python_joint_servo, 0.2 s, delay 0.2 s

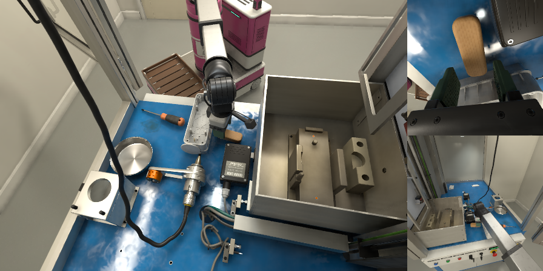R joints -61 97 270 203 0 -97 -63, 430 879 43, 0 0 -100, 83 56 0, 53. Camera 669 1235 697, -22 -48 -85, -83 55 -9
arm.servo_j([-1.062, 1.697, 0.270, 0.203, -0.001, -1.694, -1.100])
arm.gripper.move(0.053)

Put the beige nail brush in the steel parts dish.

arm.servo_j([-1.063, 1.663, 0.267, 0.201, -0.001, -1.660, -1.099])
